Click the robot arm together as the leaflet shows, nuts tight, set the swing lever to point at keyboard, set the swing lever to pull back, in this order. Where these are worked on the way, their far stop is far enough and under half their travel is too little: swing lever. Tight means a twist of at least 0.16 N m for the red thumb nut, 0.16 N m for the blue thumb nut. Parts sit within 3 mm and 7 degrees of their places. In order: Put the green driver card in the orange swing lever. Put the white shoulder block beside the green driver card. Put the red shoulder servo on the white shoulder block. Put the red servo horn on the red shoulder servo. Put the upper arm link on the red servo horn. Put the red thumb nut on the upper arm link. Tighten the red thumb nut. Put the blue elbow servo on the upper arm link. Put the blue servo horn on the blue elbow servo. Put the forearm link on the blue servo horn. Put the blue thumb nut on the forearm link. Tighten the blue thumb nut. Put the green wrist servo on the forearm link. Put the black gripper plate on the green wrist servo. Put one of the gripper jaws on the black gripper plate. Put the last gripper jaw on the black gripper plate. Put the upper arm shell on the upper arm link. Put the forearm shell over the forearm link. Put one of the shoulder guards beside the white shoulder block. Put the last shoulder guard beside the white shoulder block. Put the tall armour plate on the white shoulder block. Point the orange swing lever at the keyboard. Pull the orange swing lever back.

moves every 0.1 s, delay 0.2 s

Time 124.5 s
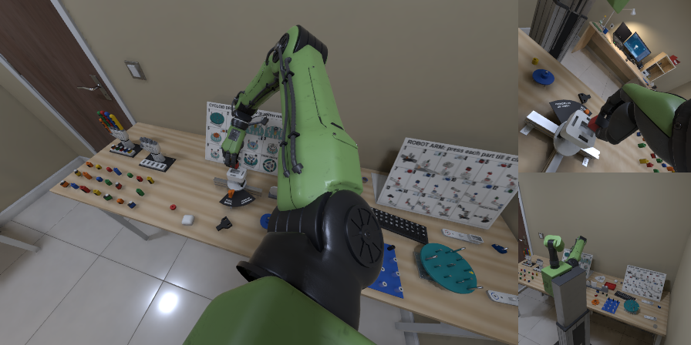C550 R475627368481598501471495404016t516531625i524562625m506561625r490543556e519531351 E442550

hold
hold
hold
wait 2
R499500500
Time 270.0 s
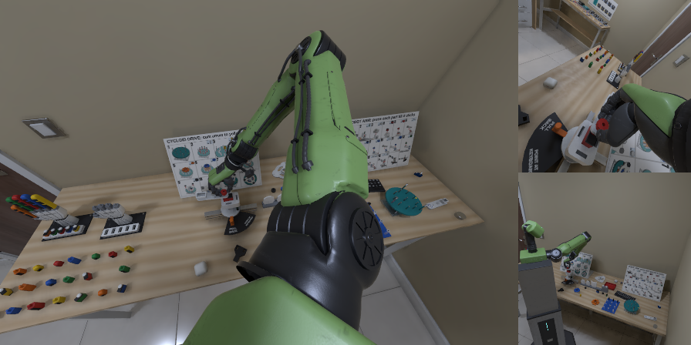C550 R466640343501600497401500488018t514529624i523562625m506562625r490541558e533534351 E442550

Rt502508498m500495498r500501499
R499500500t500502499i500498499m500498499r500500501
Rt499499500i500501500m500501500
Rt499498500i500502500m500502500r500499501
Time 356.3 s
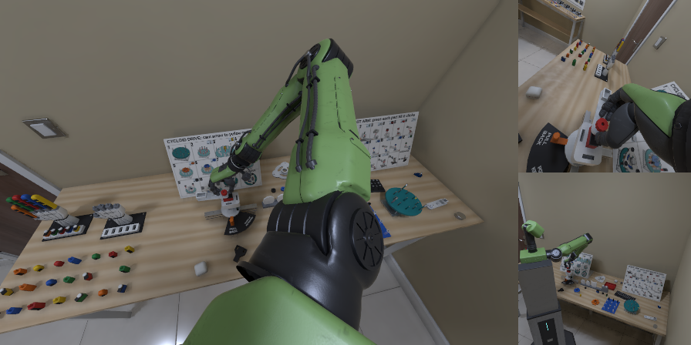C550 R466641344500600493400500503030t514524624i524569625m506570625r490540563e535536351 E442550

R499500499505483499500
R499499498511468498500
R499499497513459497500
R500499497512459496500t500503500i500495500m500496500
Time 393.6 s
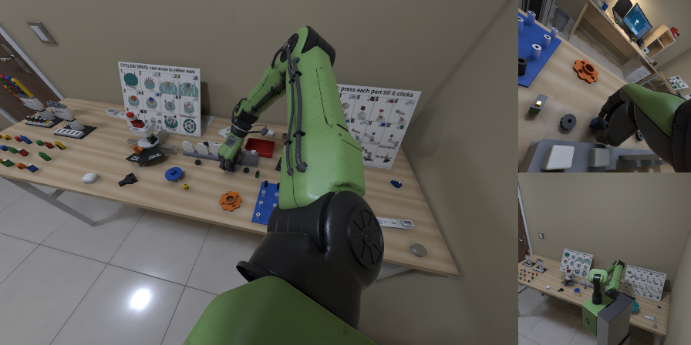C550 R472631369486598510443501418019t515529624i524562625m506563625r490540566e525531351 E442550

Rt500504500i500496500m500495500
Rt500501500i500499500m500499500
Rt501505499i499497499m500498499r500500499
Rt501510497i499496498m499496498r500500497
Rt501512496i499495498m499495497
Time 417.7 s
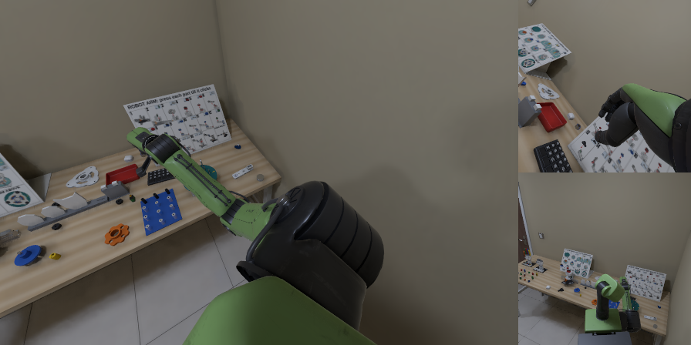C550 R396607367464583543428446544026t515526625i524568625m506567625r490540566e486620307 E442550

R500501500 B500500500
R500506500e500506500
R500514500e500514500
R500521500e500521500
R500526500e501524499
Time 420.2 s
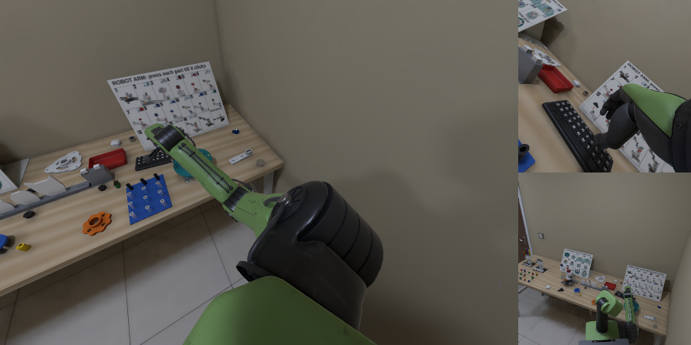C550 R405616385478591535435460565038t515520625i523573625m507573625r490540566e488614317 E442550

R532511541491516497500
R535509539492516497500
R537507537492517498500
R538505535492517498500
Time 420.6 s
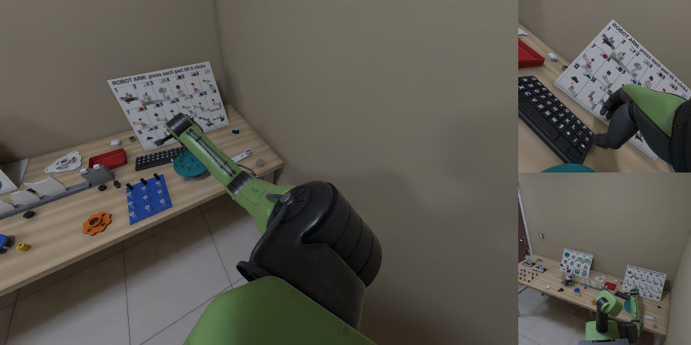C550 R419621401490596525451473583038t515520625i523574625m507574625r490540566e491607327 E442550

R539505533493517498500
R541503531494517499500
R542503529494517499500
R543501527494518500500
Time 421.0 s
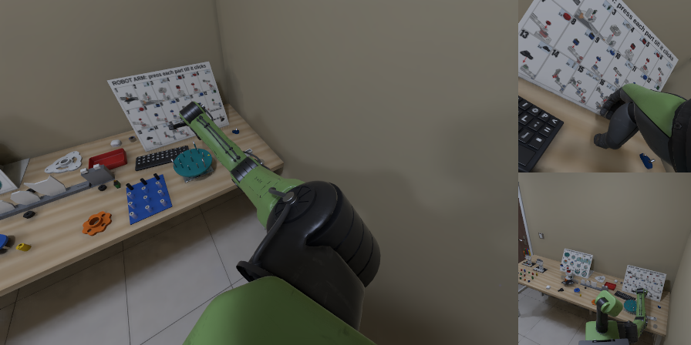C550 R435624415497599516472484595038t515520625i523574625m507574625r490540566e494600334 E442550

R543501524494518500500
R544500522494518500500
R544500520494517500500
R542499517495516500500
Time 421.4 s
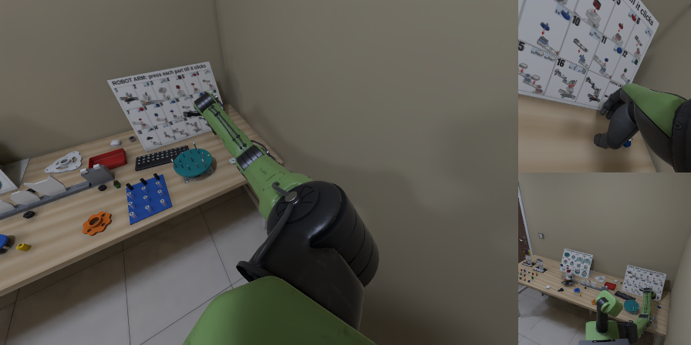C550 R452624425500600507498493600038t515520625i523574625m507574625r490540566e498593340 E442550

R538499514496515501500
R531499510497512501500
R524499506498509500500
R513499503499505500500
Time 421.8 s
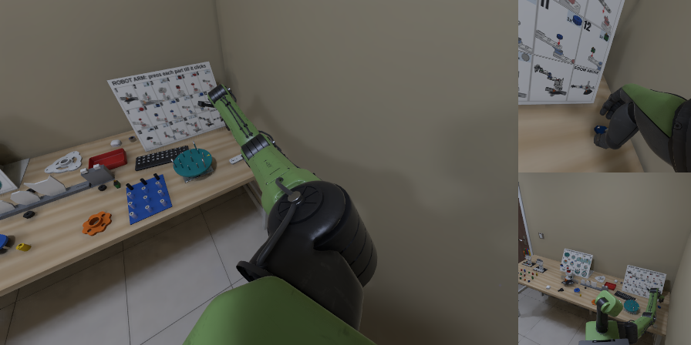C550 R468624431500600501519499598038t515520625i523574625m507574625r490540566e501588344 E442550

hold
hold
R500500499
R501501499
R501505499
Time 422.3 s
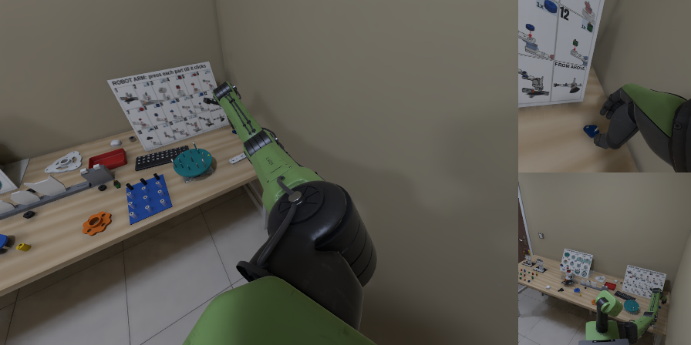C550 R471624432500600500523500597038t515520625i523574625m507574625r490540566e502587344 E442550

R501510500
R501513500
R501513500
R500512499
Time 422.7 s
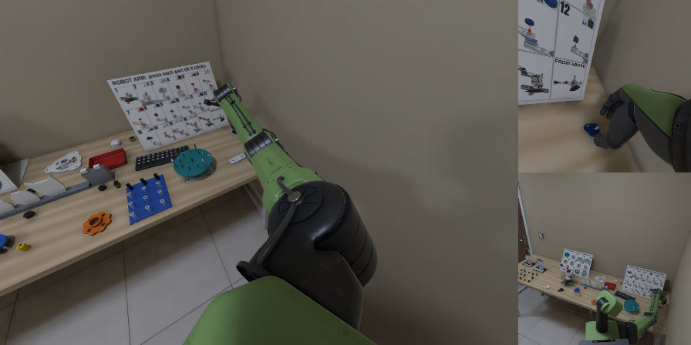C550 R471627432500600500523500597038t515520625i523574625m507574625r490540566e503588344 E442550

R500512499
R500513499
R500512500
R500508500
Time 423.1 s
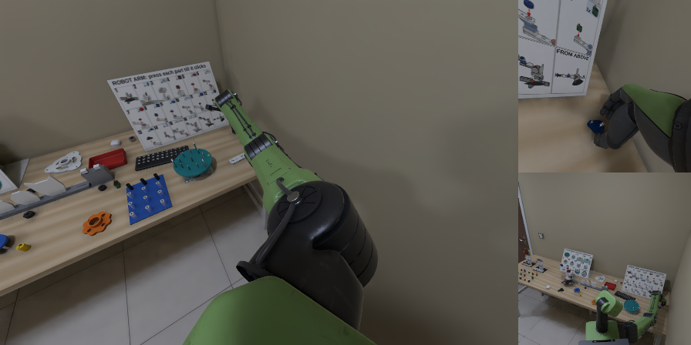C550 R472632432500600500523500597038t515520625i523574625m507574625r490540566e503589343 E442550

hold
hold
hold
Rt500506500i500495500m500495500
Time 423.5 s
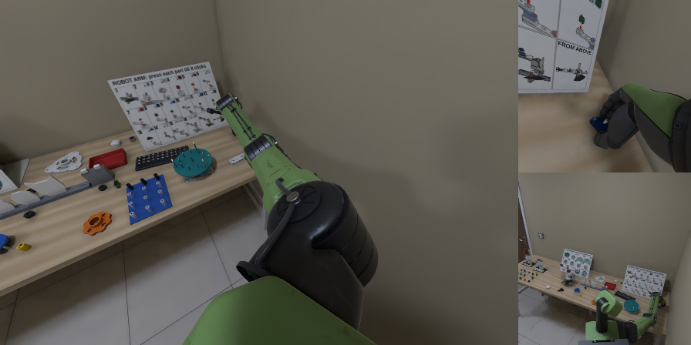C550 R472634432500600500523500597038t515520624i523573625m506573625r490540566e503590343 E442550

hold
Ri500495500m500495500
R500502500t501506500i500495500m500495500
Rt501506500i500495500m500495500
Rt501506500i500495500m500495500
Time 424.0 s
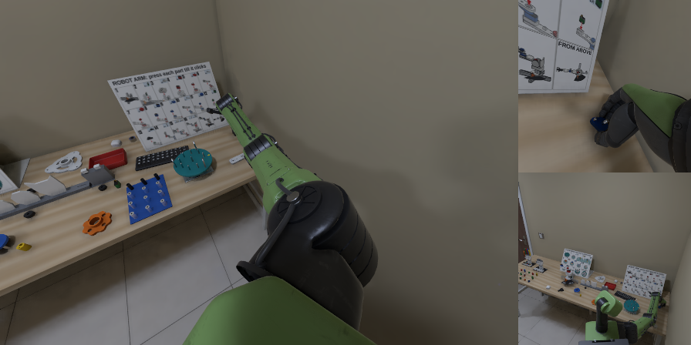C550 R471634432500600500523500597029t514524625i524567626m506567625r490540566e502590343 E442550

Rt500507499i500495500m500495500
Rt500507499i500494500m500495500
Rt500504499i500499500m500499500
Rt501508498i500498499m500498499r500500499
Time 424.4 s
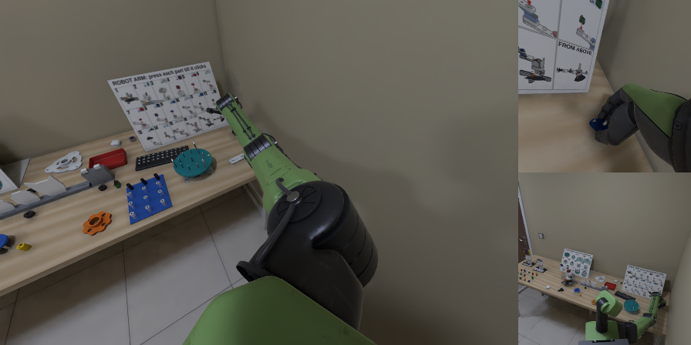C550 R471634432499600500523500597020t515527625i524562626m507562626r490540566e502589343 E442550

Rt501513497i499496498m500496498r500500497
Rt502514496i499494498m499495497
Rr500500497
Rt501514497i499494498m500494498r500500497
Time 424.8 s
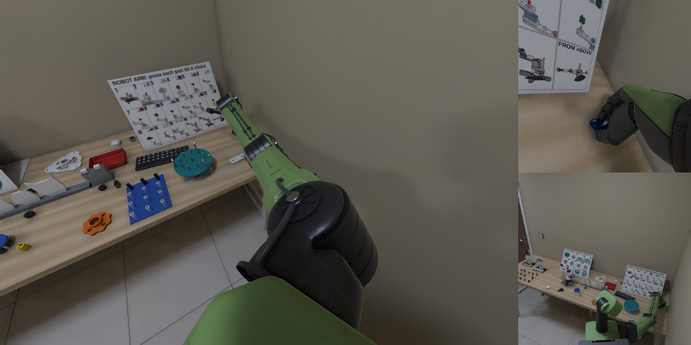C550 R471634432500600500523500597019t515528625i524562625m506562625r490540563e502590343 E442550

hold
Rr500501497
hold
R500497500i499493498r500501497
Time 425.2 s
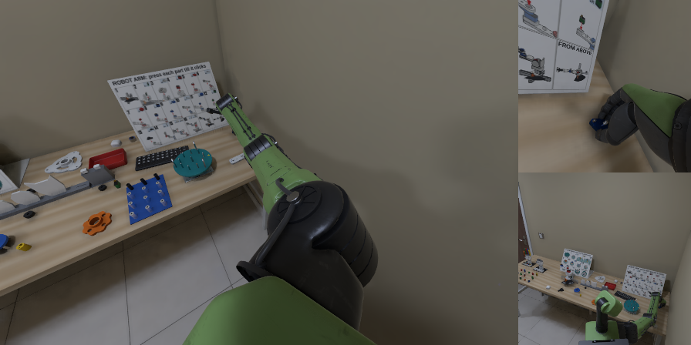C550 R471634432500600500523500597019t515528625i524562625m507562625r490540560e502590343 E442550

R500487500
R490479497501496499500
R473478491503490499500r500501499
R459483485504485499500
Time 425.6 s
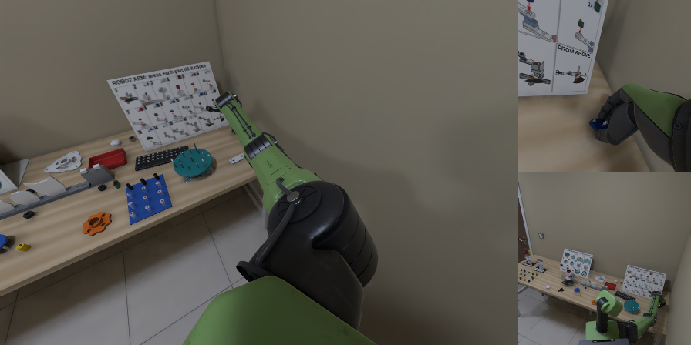C550 R470630432500600500521500598019t515529625i524562625m507562625r490541557e502589343 E442550

R454488482505482499500
R454489480506482499500
R454489477506482500500
R455488475506482500500
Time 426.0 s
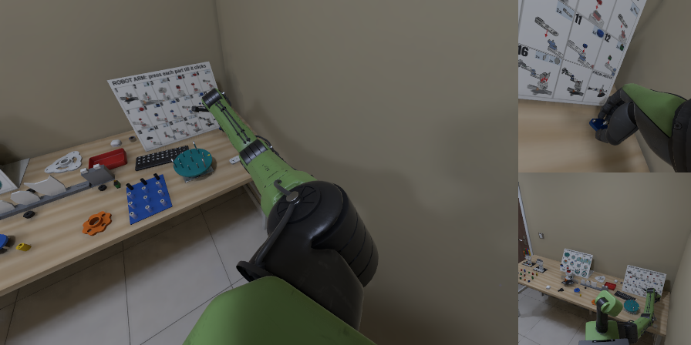C550 R453624425501600507498493600019t515529625i524562625m507562625r490542556e498594340 E442550

R455487474506482500500
R457487472507482500500
R458486469507482500500
R460487467508483501500
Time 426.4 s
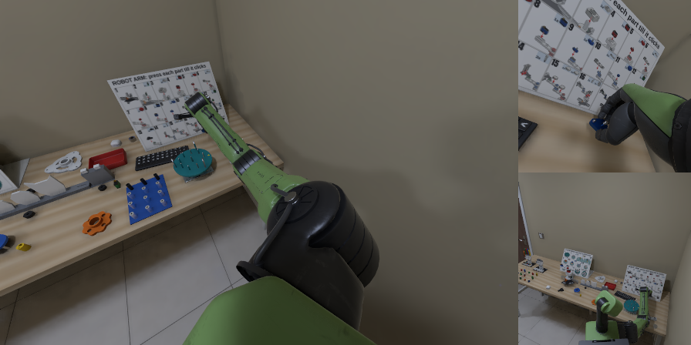C550 R435618415498599517472483595019t515529625i524562625m507562625r490542556e493599335 E442550

R461489466508483502500
R463494464508483502500
R464496462508483502500
R466497460509483503500t502513496r500501499
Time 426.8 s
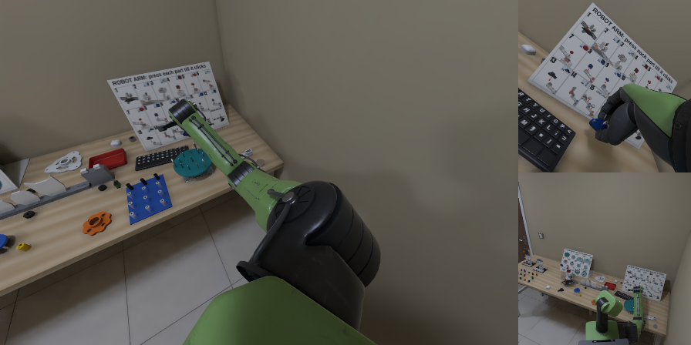C550 R419614401491596527450472582019t515529625i524562625m507562625r490542556e489605328 E442550

R468495458509484504500
R471494456509484505500
R473492454510485505500
R476490455510486506500
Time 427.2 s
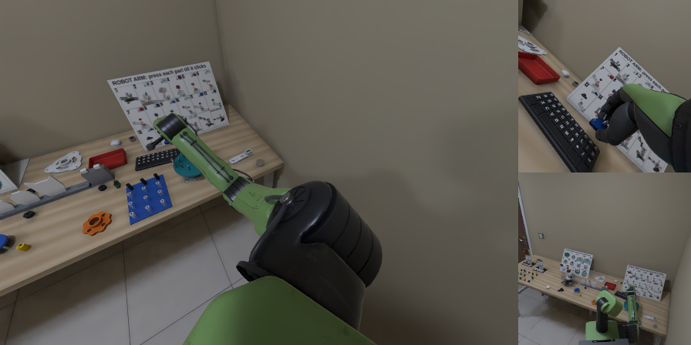C550 R406611384479591536435459564019t515529624i524562625m507562625r490543555e487613318 E442550

R480488457510487506500
R486491466507491505500
R493496482503495503500
R497499495501499501500
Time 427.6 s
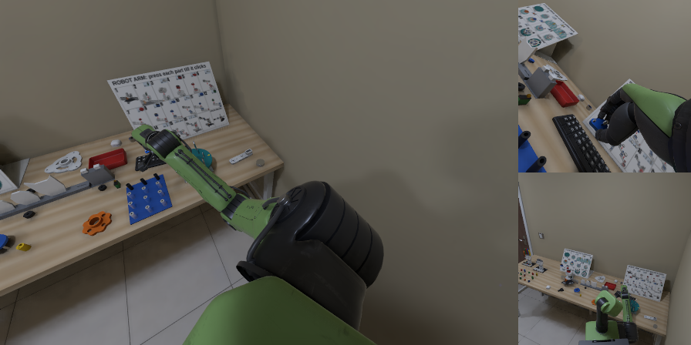C550 R397607368465583543428447545019t515529624i524562625m507562625r490543555e486620308 E442550

hold
hold
hold
hold
R500500499500500500500
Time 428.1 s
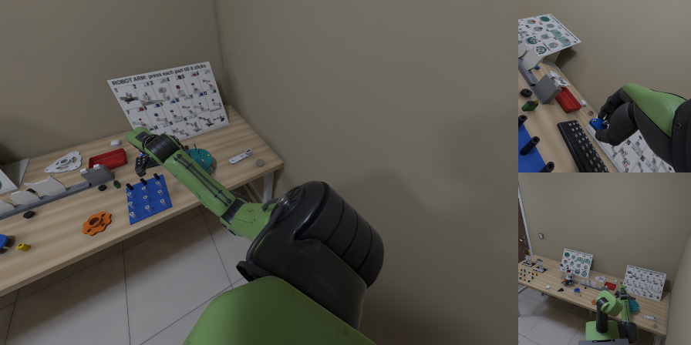C550 R396606366463583543428446544019t515529624i524562625m507562625r490543555e486620307 E442550

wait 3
R508499507499502498500
R517498515497505496500
R528496524495509495500
R536494529494512494500
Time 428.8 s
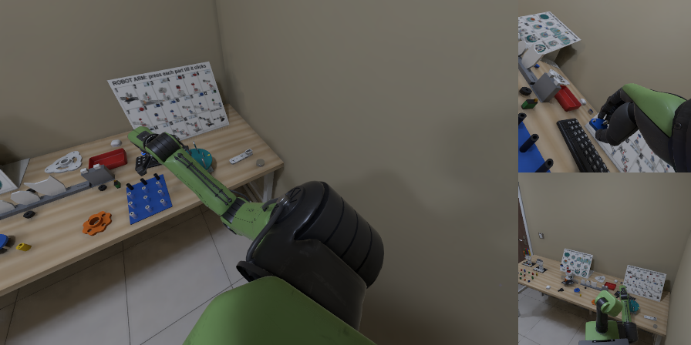C550 R400606369467584543428448547019t515529624i524562625m507562625r490543555e487619309 E442550

R542491531494514493500
R545488531494516493500
R546487529494516494500
R547486527495517494500
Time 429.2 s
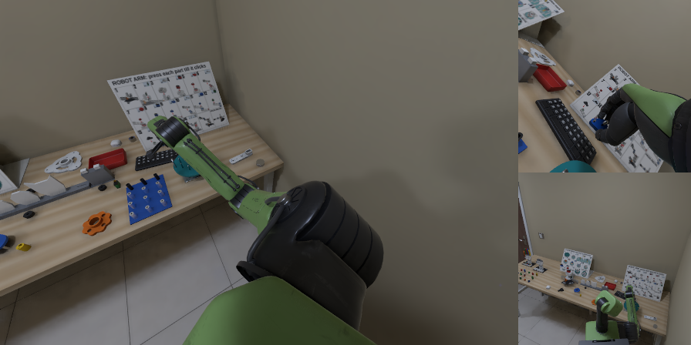C550 R417603381483590540435459564019t515529624i524562625m507562625r490543555e493614320 E442550

R548483525495518495500t502513497m499493497
R549481522495518496500
R549480519496519496500
R549480516496519497500
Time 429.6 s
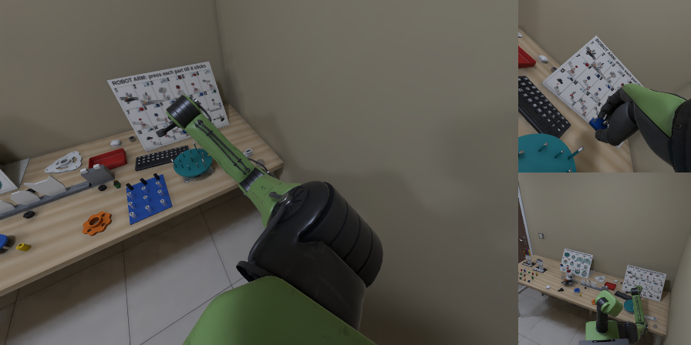C550 R437597391499594535451469582018t515528625i524562625m506561625r490543555e500607331 E442550

R547480513497518497500
R541482510498516498500
R526488506499510499500
R511496502499504499500
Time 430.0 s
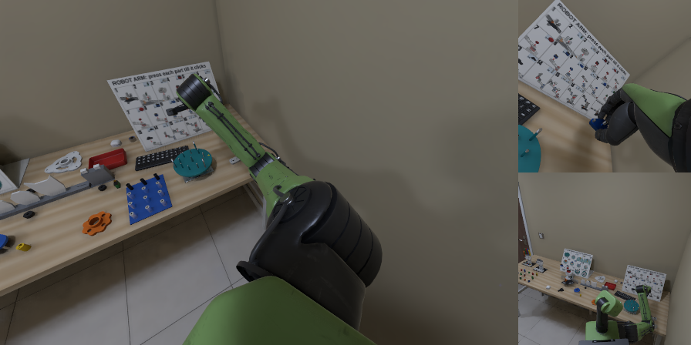C550 R456589397510595530473474593018t515528625i524562625m506561625r490543555e508599338 E442550

R502500500
hold
hold
R500496500
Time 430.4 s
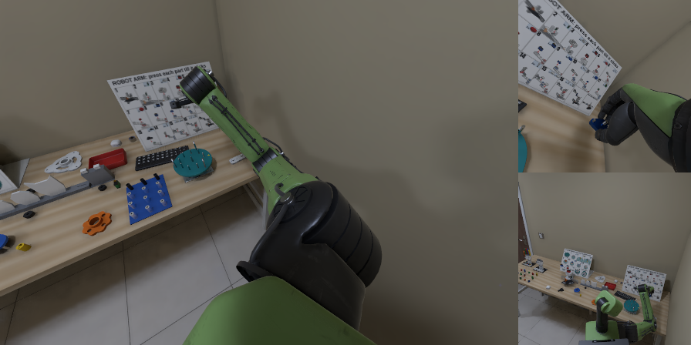C550 R458588397512595528476475594018t516528625i524562625m506561625r490543555e509598339 E442550

R500493500e500493500
R500492500e501492500
hold
hold
hold
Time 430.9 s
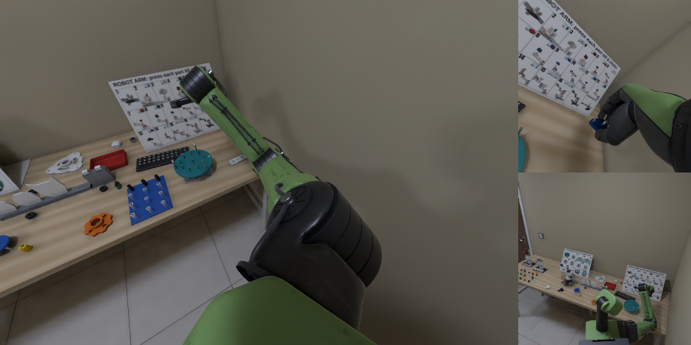C550 R458588398512595528476475594018t515528625i524562625m506561625r490543555e509598340 E442550

hold
hold
B500500501
B500500507
B500500517
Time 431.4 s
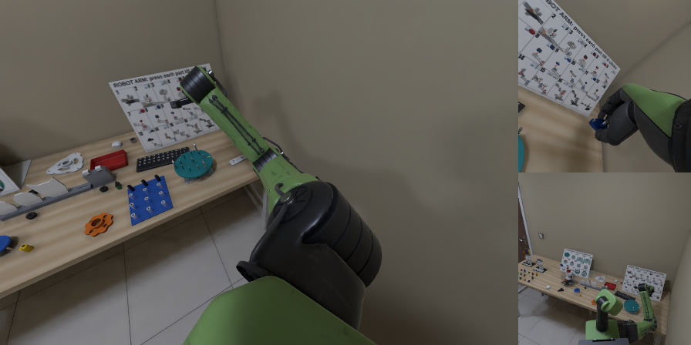C550 R458588397512595528476475594018t515528625i524562625m506561625r490543555e509598340 E442550

Rt500513497m500494498 B500500530
R498500499 B500500541
B500500550
B500500559
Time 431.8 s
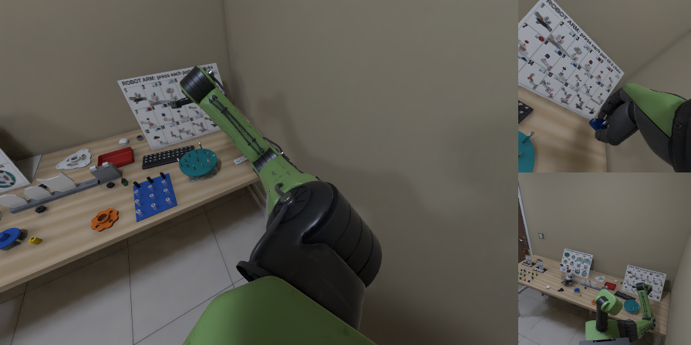C550 R458588397512595528476475594018t515528625i524562625m506561625r490543555e506598339 E442550

R499499499 B500500566
B500500573
B500500577
B500500581
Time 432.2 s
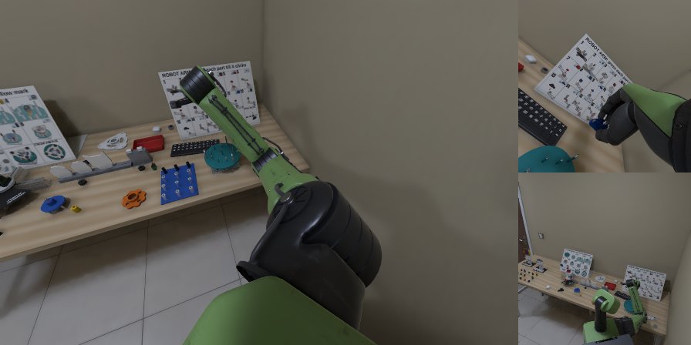C550 R458588397511595528475475594018t514528625i524562625m506561625r490543555e505598339 E442550

B500500583
B500500583
B500500581
B500500578
